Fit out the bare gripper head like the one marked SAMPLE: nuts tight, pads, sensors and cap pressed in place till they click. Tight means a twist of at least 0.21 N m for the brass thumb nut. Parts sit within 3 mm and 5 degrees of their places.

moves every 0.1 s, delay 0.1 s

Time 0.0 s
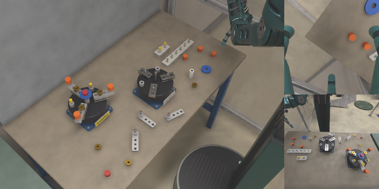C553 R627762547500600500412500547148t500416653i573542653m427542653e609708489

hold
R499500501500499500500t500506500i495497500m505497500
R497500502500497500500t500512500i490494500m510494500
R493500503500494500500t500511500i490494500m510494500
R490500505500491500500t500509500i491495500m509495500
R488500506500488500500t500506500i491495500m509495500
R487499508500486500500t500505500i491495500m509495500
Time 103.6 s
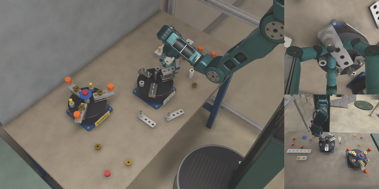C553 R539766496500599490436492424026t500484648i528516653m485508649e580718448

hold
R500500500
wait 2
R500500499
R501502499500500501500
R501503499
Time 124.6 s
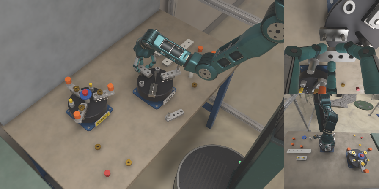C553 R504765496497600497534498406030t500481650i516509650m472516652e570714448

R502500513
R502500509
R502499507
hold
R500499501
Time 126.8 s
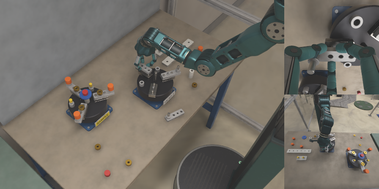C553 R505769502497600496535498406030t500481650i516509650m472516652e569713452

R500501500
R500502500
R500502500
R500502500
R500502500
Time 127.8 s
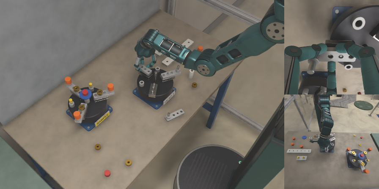C553 R505772502497600496535498406030t500481650i516509650m472516652e569713452

R501502500
R501503500
R500502499
R500502499
Ri490494495
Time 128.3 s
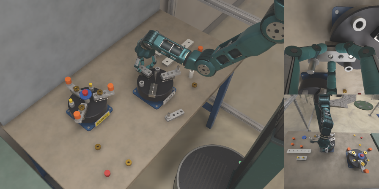C553 R505773502497600496535498406030t500481650i516509650m472516652e569713452

R500502500
R500502500
R500502500
R500502500
hold
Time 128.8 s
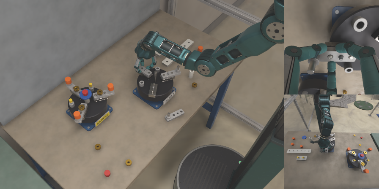C553 R505774502497600496535498406030t500481650i516509650m472516652e569713452

hold
R500501500
Rt500499500i497498498m512493496
Rt500488502i509505501m502499499
Rt500481503i517510502m495503500
Rt500482502i518511502m493504500
Rt500489501m493504500
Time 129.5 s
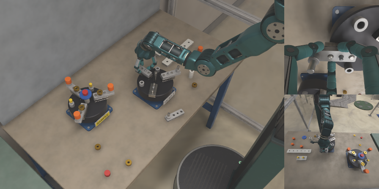C553 R505775502496600496535498406043t500470651i523513651m471517652e569713452

Rt500496500i505503500m497502500
Ri501501500
Rt500501500
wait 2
R500497500
R500494500
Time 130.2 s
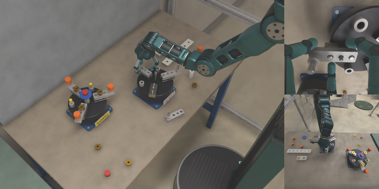C553 R505775502497600496535498406062t500461652i534520652m465520652e569713452

R501490500
R500486501500501500500
R500481501
R500476501
R502471498501501500500
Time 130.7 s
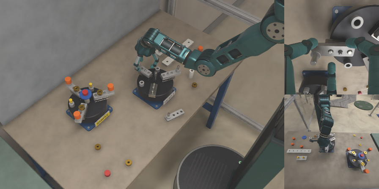C553 R505769502496600496534498406062t500461652i534520652m465520652e569713452

R503470494
R508479484500503499500
R513490475500504499500
R516498469500505499500
R516500468500505499500
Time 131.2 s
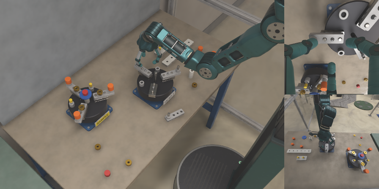C553 R509757496497600498530499405062t500461652i534520652m465520652e571715448

R516501469500505499500
R516502469500505499500
R516502469500505499500
R517502469500505499500
R517502469500505499500
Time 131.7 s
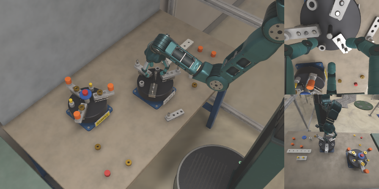C553 R517757480497600499521500402062t500461652i534520652m465520652e580721439

R516503469500506499500
R516506470500508499500
R517510472500510499500
R518516475499513499500
R517520479499515499500
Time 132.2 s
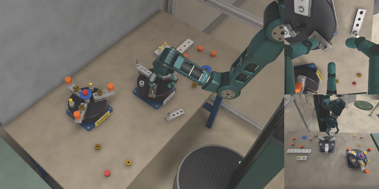C553 R526760464498600500508500400062t500461652i534520652m465520652e590724432

R515522484500516499500
R513523486500516499500
R512524487500516499500
R512524487500516499500
R513524487500517500500
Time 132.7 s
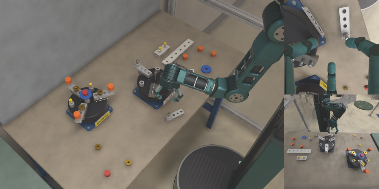C553 R534772455499600501480500402062t500461652i534520652m465520652e596725429

R513524487499516500500
R511524489499514500500
R508522493499511500500
R506518496500508500500
R504514498500506500500
